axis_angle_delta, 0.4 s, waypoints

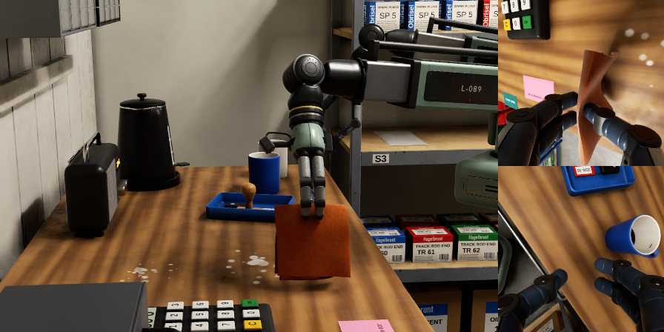R 536 175 1038, 24 34 -91, 91 24 33, 28, tips 0 -23 146, 12 22 147, -12 22 147. L 210 679 1012, -34 35 -87, 60 -63 -49, 4, tips 0 11 146, 12 -10 148, -12 -10 148. Camera -524 1639 1365, 66 -72 -22, -74 -67 -1

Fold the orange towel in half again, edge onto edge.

right thumb: 0.0 0.0 0.0; index: 0.0 0.0 0.0; middle: 0.0 0.1 0.0
left position: -2.1 1.7 0.0; rotation: 0.74 0.65 0.18 5.5; gripper: 0.0; thumb: 0.0 -1.2 -0.5; index: 0.0 1.0 -0.4; middle: 0.0 1.1 -0.4
